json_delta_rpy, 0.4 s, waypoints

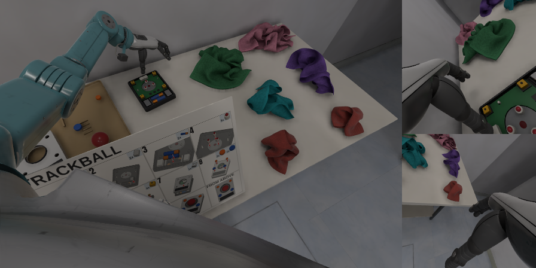R 392 -410 189, 0 0 -100, 100 0 0, 96, tips 15 -12 123, 21 106 124, 4 106 125. L 636 399 62, 11 -6 -99, -82 55 -12, 96, tips 16 12 123, 24 -103 125, 6 -106 125. Base. Head 20 60. Camera 123 23 569, 47 17 -87, 34 -94 0

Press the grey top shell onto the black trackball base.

{"right": {"position": {"x": 0.0, "y": 0.0, "z": -0.3}}, "left": {"position": {"x": -14.0, "y": 19.1, "z": 14.7}, "thumb": {"thumb_x": 0.0, "thumb_y": -3.9, "thumb_z": 0.5}, "index": {"index_x": -0.1, "index_y": 2.9, "index_z": -0.4}, "middle": {"middle_x": 0.0, "middle_y": 3.9, "middle_z": -0.1}}, "base": {"forward": -0.2, "left": 0.1, "turn_left": 0.0}, "head": {"pan": -0.1, "tilt": 0.1}}
